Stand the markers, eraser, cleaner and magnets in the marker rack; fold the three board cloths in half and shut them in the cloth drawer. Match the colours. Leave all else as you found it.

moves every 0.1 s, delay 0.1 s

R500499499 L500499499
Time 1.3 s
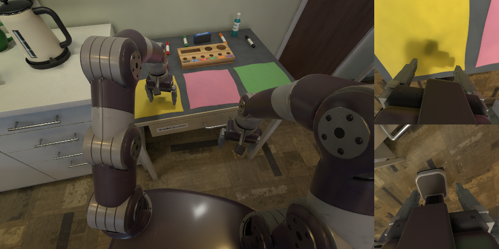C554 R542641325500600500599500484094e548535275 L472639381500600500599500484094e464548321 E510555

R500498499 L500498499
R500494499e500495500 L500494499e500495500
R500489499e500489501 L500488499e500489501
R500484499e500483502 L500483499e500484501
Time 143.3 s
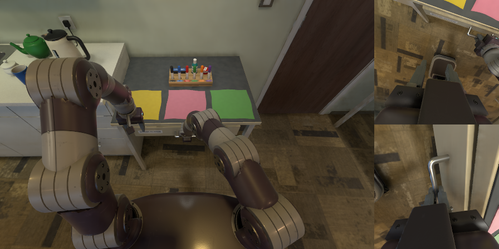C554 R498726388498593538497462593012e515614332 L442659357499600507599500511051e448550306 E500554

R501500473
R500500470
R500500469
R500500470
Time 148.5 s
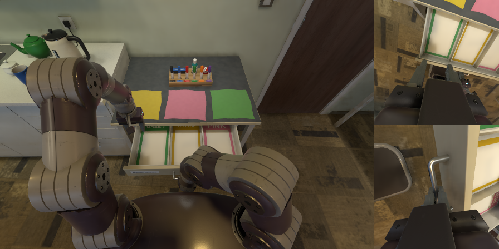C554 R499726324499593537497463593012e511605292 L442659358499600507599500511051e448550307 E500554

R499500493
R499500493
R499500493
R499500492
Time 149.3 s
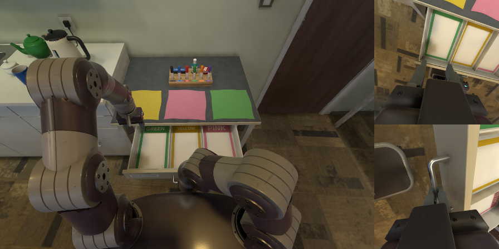C554 R499726319499593537497463593012e509604290 L442659358499600507599500511051e448550307 E500554

hold
hold
hold
hold
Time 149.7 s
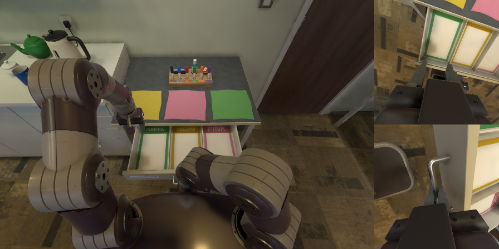C554 R499727318499593537497463593012e507604291 L442660358499600507599500511051e448550308 E500554

hold
B498500500
B496500500
B493500500
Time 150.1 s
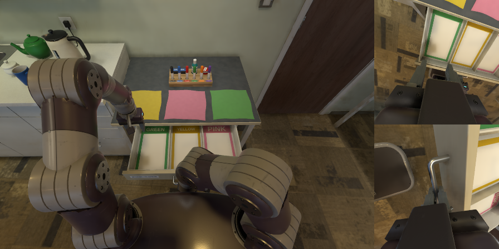C554 R499727318499593537497463593012e507604291 L442660357499600507599500511051e448550307 E500554

B490500500
B488500500
B487500500
B486500500
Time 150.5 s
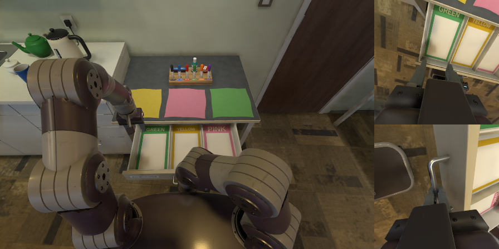C554 R499727318499593537497463593012e507604292 L442660357499600507599500511051e448550308 E500554

B485500500
R500499499500500500500 B501500500
hold
hold
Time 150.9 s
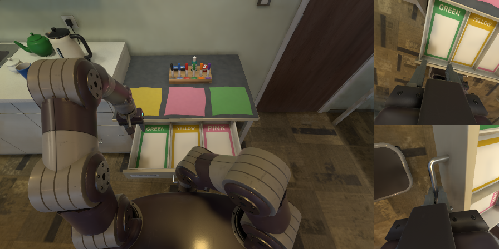C554 R499727321499592539497461592012e507605293 L442659359499600508599500511051e447550309 E500554

R500499500
hold
hold
hold
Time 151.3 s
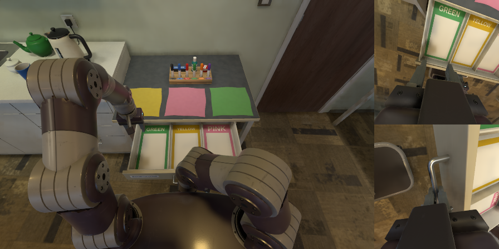C554 R499727319499593537497463593012e507604292 L442660358499600508599500511051e448550308 E500554

hold
hold
hold
hold
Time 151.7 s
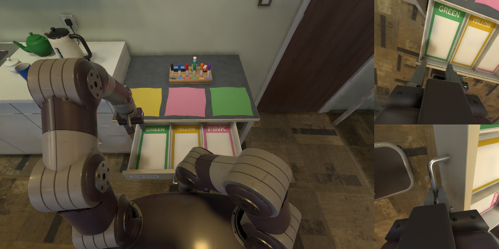C554 R500727318499593537497463593012e507604291 L442660358499600507599500511051e448550308 E500554

hold
hold
hold
hold
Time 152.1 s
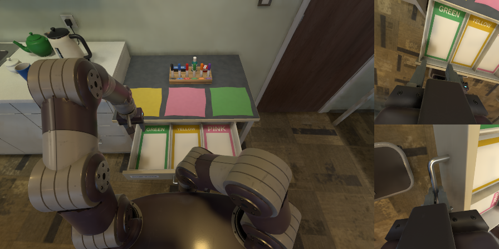C554 R500727318499593537497463593012e507604291 L442660358499600507599500511051e448550308 E500554

R501499499500500500518
hold
hold
hold
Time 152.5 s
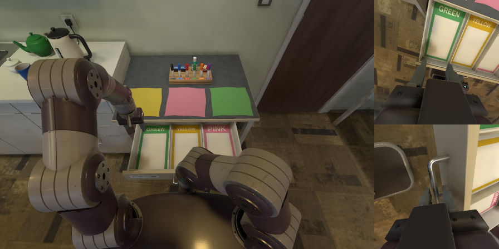C554 R500727318500593537497463593030e507604291 L442660358499600507599500511051e448550308 E500554

hold
hold
hold
R500495499 L500500501500499500500
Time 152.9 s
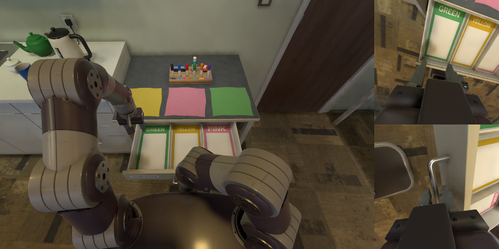C554 R500727318500593537497463593030e507604291 L442660358499600507599500511051e448550308 E500554

R500489499e497490502 L500502505500498500500e500502502
R500482500e495482504 L499505510499497500500e499509510
R500476501 L498509516499495500500
R501472501e500473501 L496512521499494500500e499509510
